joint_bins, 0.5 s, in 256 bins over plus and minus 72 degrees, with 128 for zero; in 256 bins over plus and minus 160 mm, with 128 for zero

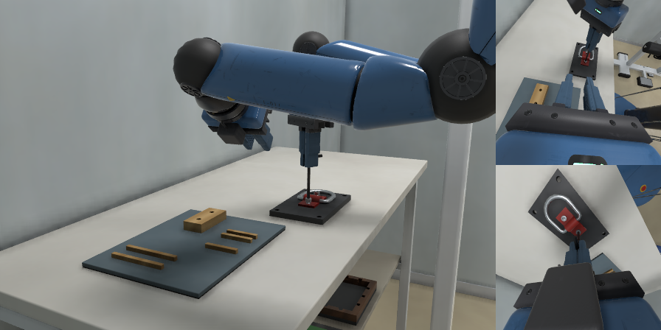R joints -7 16 89 0 -105 134, 530 -157 952, 0 0 -100, -81 59 0, 5. L joints -1 21 77 55 -94 97, 565 27 1021, 0 -82 -57, -100 0 0, 24. Torso joints 801. Camera 240 760 1159, 42 -88 -22, -91 -43 0

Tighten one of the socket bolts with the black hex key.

128 128 128 128 128 171 0 128 128 128 128 128 128 65 128
